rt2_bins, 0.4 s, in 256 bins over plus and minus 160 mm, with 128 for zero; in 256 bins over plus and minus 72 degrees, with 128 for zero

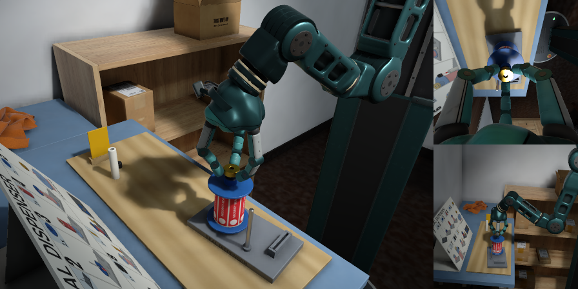R 409 -161 1010, -1 -1 -100, -75 67 0, 28, tips 0 -22 153, 19 11 153, -20 12 153. Camera 827 84 1344, -72 -48 -51, -57 82 4

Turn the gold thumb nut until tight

0 128 128 128 128 128 85 239 128 136 123 115 120 121 140 121 121
